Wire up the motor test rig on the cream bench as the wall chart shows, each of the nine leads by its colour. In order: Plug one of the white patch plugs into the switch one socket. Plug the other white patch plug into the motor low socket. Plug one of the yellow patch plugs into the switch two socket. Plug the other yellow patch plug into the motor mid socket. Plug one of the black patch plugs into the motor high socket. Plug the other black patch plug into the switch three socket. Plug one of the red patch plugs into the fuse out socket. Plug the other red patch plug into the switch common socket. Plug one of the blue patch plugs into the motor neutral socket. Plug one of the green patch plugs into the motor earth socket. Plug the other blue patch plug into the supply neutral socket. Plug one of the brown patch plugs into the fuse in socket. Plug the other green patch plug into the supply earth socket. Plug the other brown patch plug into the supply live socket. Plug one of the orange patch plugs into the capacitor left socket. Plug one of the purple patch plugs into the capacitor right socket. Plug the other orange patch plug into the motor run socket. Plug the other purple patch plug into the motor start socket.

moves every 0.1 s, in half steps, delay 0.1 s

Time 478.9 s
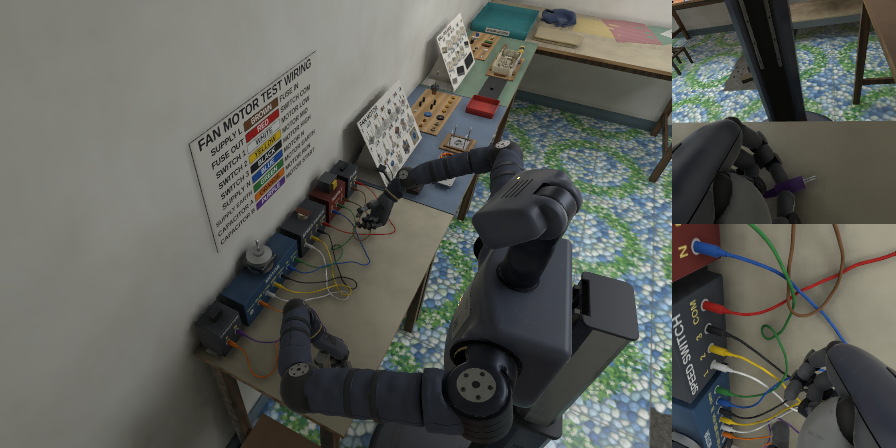C545 R521755512417508445504600507011t517529606i517565608m507544574r490541566l479538559e629689514 L504788392499591459400500503001t517466606i519444608m507456565r490458558l479459553e488710348

L500500500
L499494501497494500500
L497486503497484500500
L493478507500476500500
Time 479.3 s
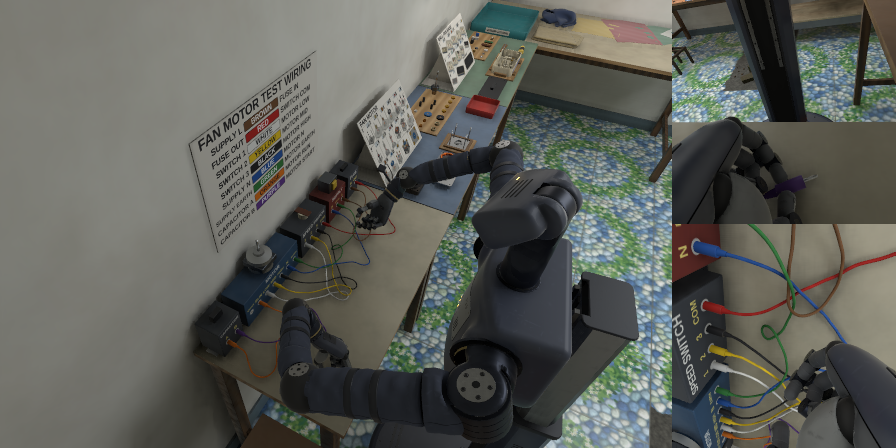C545 R521755512417508445504600507011t517529606i517565608m507544574r490541566l479538559e629689514 L503788392499591458400500501001t518466607i519444608m507456567r490459559l479459554e488710348

L491472508500468500500
L491468508500466500500
L493466510500466500500e489480471
L493470510500466500500e489480471
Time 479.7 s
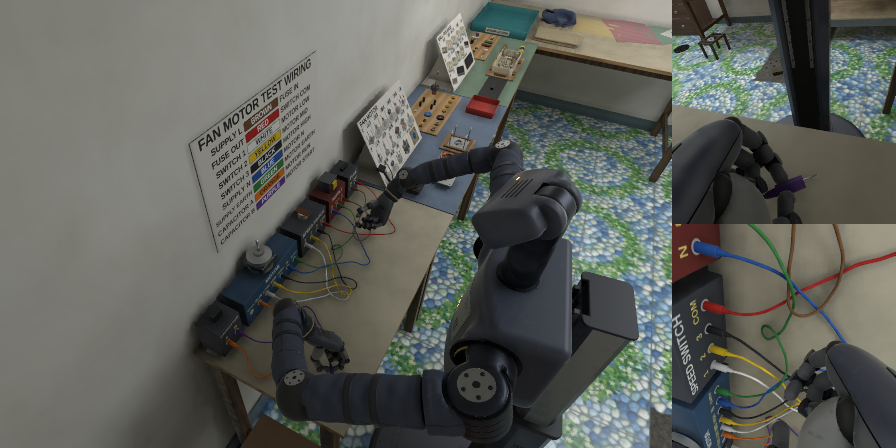C545 R521755512417508445504600507011t517529606i517565608m507544574r490541566l479538559e629689514 L502782394509590458402500479001t518466607i519444608m507456567r490459559l479459554e487708343

L491474508500464500500
L491476508500464500500
L491478508500466500500
L493482507500466500500
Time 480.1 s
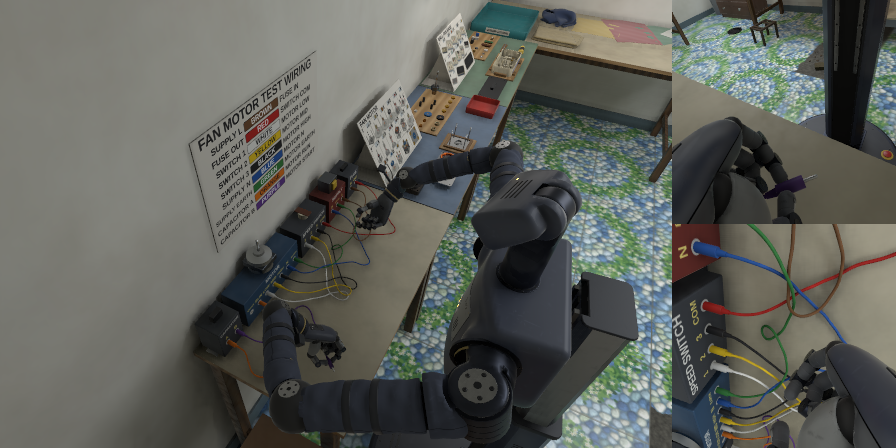C545 R521755512417508445504600507011t517529606i517565608m507544574r490541566l479538559e629690514 L501776396519590462411500454001t518466607i519444608m507456567r490459559l479459554e485705336

L493486507500466500500
L491490505500466500500e499492467
L490494507501466499500e499492467
L490496507501466501500
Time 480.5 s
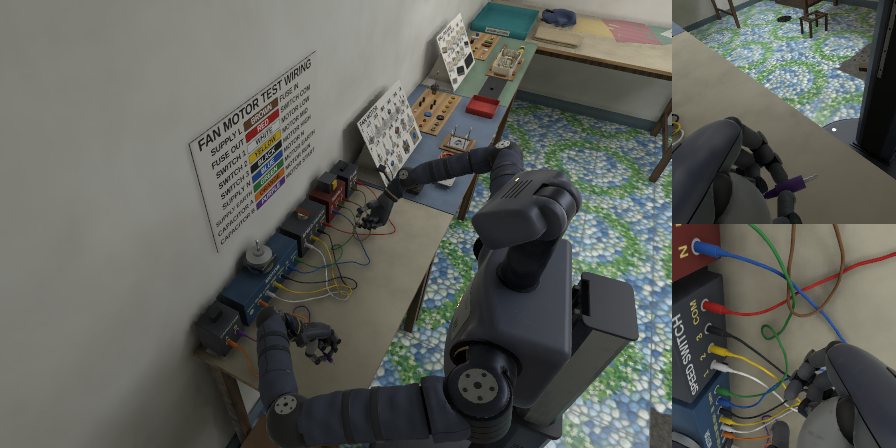C545 R521755512417508445504600507011t517529606i517565608m507544574r490541566l479538559e629689514 L499773398528590468426499433001t518466607i519444608m507456567r490459559l479459554e484703329

L491496505500466500500
L490496507500466500500
L491498505500464500500
L491498505500464500500
